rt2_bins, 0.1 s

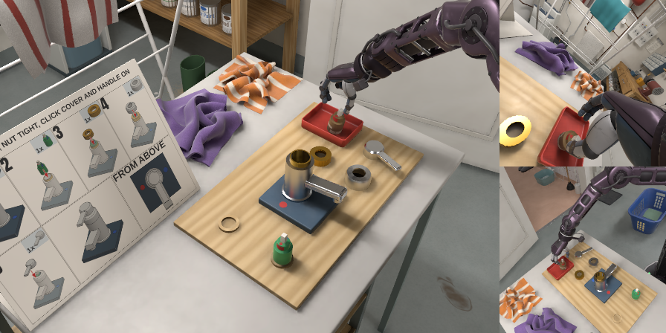R 361 -680 971, 0 0 -100, 78 -62 0, 43, tips 13 11 105, 20 67 105, 6 67 105, -8 34 52, -18 33 47. Base. Camera 427 247 1683, 9 -70 -71, -99 -14 1

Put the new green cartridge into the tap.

0 132 145 135 128 128 133 121 128 128 128 128 128 128 128 128 128 128 128 129 128 128 128 128 128 128
